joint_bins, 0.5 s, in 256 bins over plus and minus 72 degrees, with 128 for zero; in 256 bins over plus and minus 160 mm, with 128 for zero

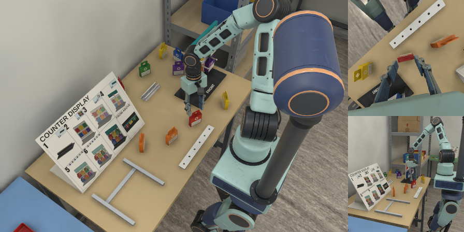R joints 69 39 52 127 -43 46 -141, 338 -138 924, -13 6 -99, 40 92 0, 56. Torso joints 415. Base. Camera -75 672 2018, 34 -52 -79, -84 -55 0

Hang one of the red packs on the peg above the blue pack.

125 131 125 128 125 126 130 104 128 128 128 128
